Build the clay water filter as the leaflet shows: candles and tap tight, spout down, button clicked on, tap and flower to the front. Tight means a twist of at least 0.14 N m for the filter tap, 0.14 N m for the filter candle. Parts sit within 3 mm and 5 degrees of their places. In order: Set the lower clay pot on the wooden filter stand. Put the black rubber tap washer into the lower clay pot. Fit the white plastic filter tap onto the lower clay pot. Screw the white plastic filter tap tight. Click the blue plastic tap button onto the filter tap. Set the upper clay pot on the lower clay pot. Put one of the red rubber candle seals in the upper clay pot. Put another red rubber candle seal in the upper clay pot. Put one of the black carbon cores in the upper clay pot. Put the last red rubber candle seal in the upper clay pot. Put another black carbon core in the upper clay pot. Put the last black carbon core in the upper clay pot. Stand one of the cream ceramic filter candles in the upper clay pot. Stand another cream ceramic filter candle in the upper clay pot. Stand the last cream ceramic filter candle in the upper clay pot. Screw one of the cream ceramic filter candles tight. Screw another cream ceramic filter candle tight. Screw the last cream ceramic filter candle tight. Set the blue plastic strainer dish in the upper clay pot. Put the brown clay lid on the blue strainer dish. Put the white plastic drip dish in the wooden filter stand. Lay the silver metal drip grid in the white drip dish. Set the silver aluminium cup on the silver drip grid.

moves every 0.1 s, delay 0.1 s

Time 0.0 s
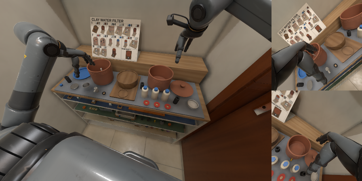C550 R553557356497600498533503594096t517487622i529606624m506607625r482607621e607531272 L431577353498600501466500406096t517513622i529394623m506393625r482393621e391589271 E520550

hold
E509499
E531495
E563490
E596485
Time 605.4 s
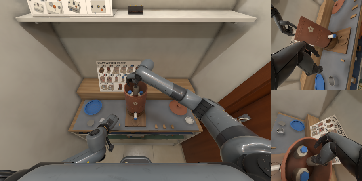C550 R495626366505599490421510561017t517523623i526569625m506544575r487541566e578591297 L461657308468588535443511419020t517479624i526428625m506456574r487460566e392598219 E500550

R496501495491513504500
R497501495492513504500
R497503495492513504500
R497504495492512503500
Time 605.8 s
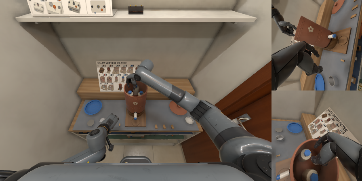C550 R493627363495597477435514574017t517523623i526569625m506544575r487541566e577594295 L461657308468588535443511419020t517479624i526428625m506456574r487460566e392598219 E500550

R497505496494510503500
R497507496495508503500e501504497
R498507497496506503500
R498505498498504502500
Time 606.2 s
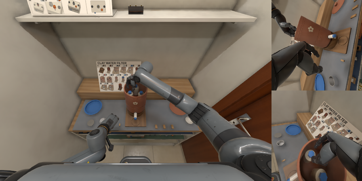C550 R491630361486594469445519581017t517523623i526569625m506544575r487541566e576595294 L461656308468588535443511419020t517479624i526428625m506456574r487460566e392598219 E500550

R499503498499502501500
R499502499
hold
hold
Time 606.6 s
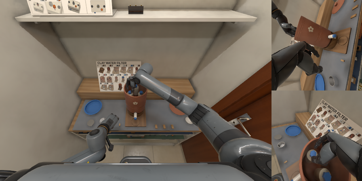C550 R491631361484593468447519583017t517523623i526569625m506544575r487541566e576596294 L461656308468588535443511419020t517479624i526428625m506456574r487460566e392598219 E500550

hold
R501503499
R501505498
R501507498
R501507499
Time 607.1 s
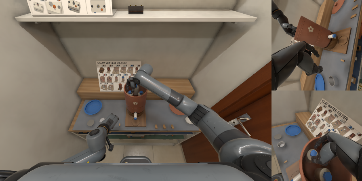C550 R491632360484593468447519583017t517523623i526569625m506544575r487541566e576597293 L461656308468588535443511419020t517479624i526428625m506456574r487460566e392598219 E500550

R500506500500500501500
R499504500
R500502500
hold
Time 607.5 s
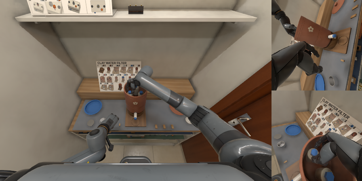C550 R491635360483593468447519583017t517523623i526569625m506544575r487541566e576598292 L461656308468588535443511419020t517479624i526428625m506456574r487460566e392598219 E500550

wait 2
R500500500t500502500i500498500
Rt500504500i499495500
Rt500504500
R500500500t500499500i499495500
Ri499495500
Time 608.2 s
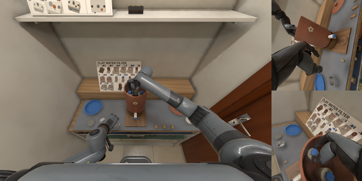C550 R491635360483593468447519583012t517525624i525565625m506544575r487541566e576598292 L461656308468588535443511419020t517479624i526428625m506456574r487460566e392598219 E500550

Ri499495500
Rt501503500i500498500
Rt501508499i500494498m500500498r500500499
R501500499500501500500m500500497r500500497
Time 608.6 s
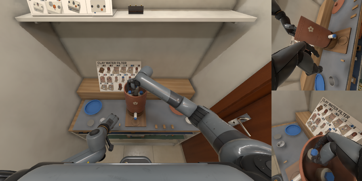C550 R491635360483593468447519583012t517524624i525562625m506544575r487541566e576598292 L461656308468588535443511419020t517479624i526428625m506456574r487460566e392598219 E500550

R501500499500505500500t500509499i499493498m500500497
R501500499500509500500m500500497r500500497
R501500499500513500500i499492497m500500497r500500497
R501501499500517500500t502507498i499491497m500500497
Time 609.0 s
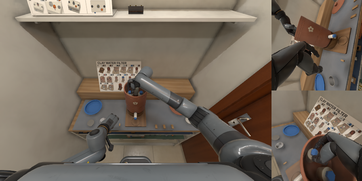C550 R491635360480593470455519587010t515527624i525562625m506544571r487541563e576600290 L461656308468588535443511419020t517479624i526428625m506456574r487460566e392598219 E500550

R501501499500518500500t503508498i499490497m500500497r500500497
R502500499500518500500t503509498i499490497m500500497r500500497
R501500498500518499500t503511497i499489496m500500497
R501500498500518499500t503512498i499488496m500500497r500501498
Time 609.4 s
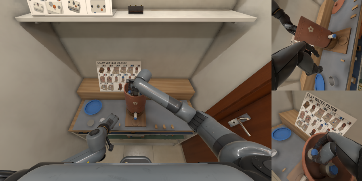C550 R491635360473593476481519596010t516526623i525561625m506544567r487541559e575604287 L461656308468588535443511419020t517479624i526428625m506456574r487460566e392598219 E500550

R501500498500518500500t503513497i499487495r500501498
R501500498500518500500t504514497i499486495m500501498
R501500498499518500500r500501499
R500501498499518500500t504515496
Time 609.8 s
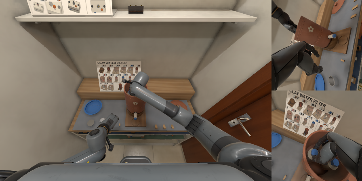C550 R491635359467593485508519598010t515527623i525561625m506544564r487542557e571607284 L461656308468588535443511419020t517479624i526428625m506456574r487460566e392598219 E500550

R500501498500518500500r500501499
R500501498500517500500e490502499
R500501498500517499500
R500501499499517499500
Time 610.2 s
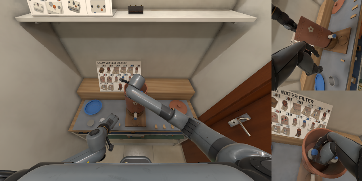C550 R491635359464593494535519592009t515527623i525561625m506545564r486543556e567609283 L461656308468588535443511419020t517479624i526428625m506456574r487460566e392598219 E500550

R500501499499514500500
R500501499500510500500
R500501500500505500500
hold
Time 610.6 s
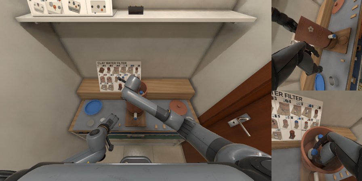C550 R491635359464593501551519584009t515527623i525561625m506545564r486543556e563610282 L461657308468588535443511419020t517479624i526428625m506456574r487460566e392598219 E500550

hold
Rt503507499i500493498
Rt499500500i500499500
Rt500499500i500501500
Rt500499500i500502500
Rt500498500i500502500
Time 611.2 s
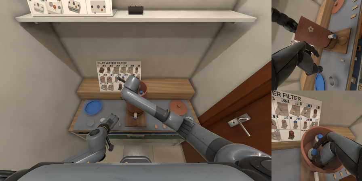C550 R491635359464593501552519584012t514525624i525562625m506545564r486543556e563610282 L461657308468588535443511419020t517479624i526428625m506456574r487460566e392598219 E500550

Rt500498500i500503500
Rt502496500i501506500m500499504r500499504
Rt502497500m500499507r500499505
Rt502500500m500498508r500500506
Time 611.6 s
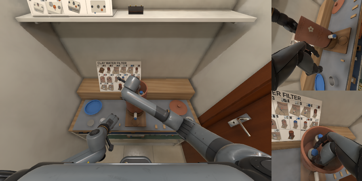C550 R491635359464593501552519584018t516521624i525568625m506544567r487542559e563610282 L461657308468588535443511419020t517479624i526428625m506456574r487460566e392598219 E500550

Rt501502500m500500506r500499506
R500499500500498500500m500500504r500499505
R500500500500493500500m500501503
R500500501500488500500r500499502
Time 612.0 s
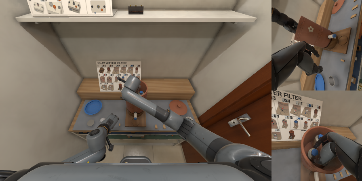C550 R491635359464593499547519586017t516523624i526569625m506543574r487541565e564610282 L461657308468588535443511419020t517479624i526428625m506456574r487460566e392598219 E500550

R501500501500484500500
R501500501500482500500
R500500501500481500500
R500500502500481500500e514493505
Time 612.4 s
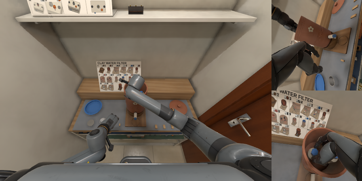C550 R491635359466593490523519595017t516523624i526569625m506544575r487540566e569608283 L461657308468588535443511419020t517479624i526428625m506456574r487460566e392598219 E500550

R500500502500481500500e514492506
R500500501500481500500
R500499502500482501500
R499500502500482501500
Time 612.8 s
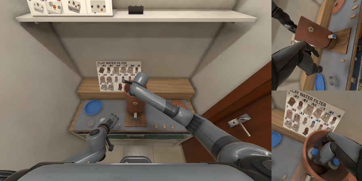C550 R491635359470593480495519598017t516523624i526569625m506544575r487540566e574605286 L461656308468588535443511419020t517479624i526428625m506456574r487460566e392598219 E500550

R499500501500481500500
R500500502500481500500
R499500502500481500500
R499500501500482500500
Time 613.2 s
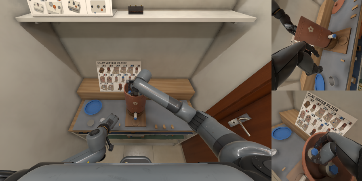C550 R491636360477593473466519592017t516523624i526569625m506544575r487540566e576601289 L461656308468588535443511419020t517479624i526428625m506456574r487460566e392598219 E500550

R499499501500482500500
R499500501500483500500
R499500501500487500500
R499500500499492501500
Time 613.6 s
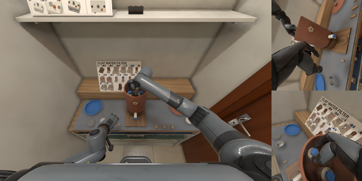C550 R491636360485594468445519581017t516523624i526569625m506544575r487540566e576597292 L461656308468588535443511419020t517479624i526428625m506456574r487460566e392598219 E500550

hold
R500499500500500500500
hold
Rt500505500i499494500
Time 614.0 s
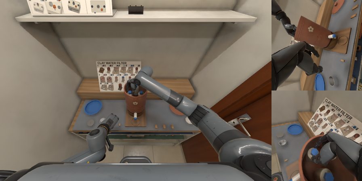C550 R491635360485593467443519580017t516523624i526569625m506544575r487540566e576597293 L461656308468588535443511419020t517479624i526428625m506456574r487460566e392598219 E500550

hold
Rt500505500i499494500
Rt500499500i499493500
Ri499492500
Ri499491499
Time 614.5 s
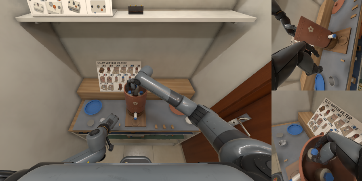C550 R491635360485593467443519580013t516525624i525564626m506544575r487540566e576597293 L461656308468588535443511419020t517479624i526428625m506456574r487460566e392598219 E500550

R501501499500502500500i499489499
R501501498500506500500i499488498
R502502497500511500500t501505499i499491497
R503502497499515499500t502511498i499487495m500500498r500500498
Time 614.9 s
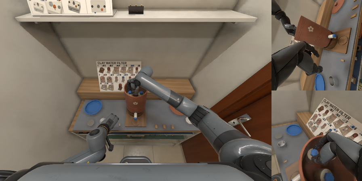C550 R491635360483593469448518583012t516523624i525560627m506544575r487540566e577599291 L461657308468588535443511419020t517479624i526428625m506456574r487460566e392598219 E500550

R503502497499517499500t502516496i498483492m500500497r500500497
R502502497500517500500t502517496i498480492
R502502497499517500500t503517496i498479492m500500497r500500497
R503502497499517499500m500500497r500500497
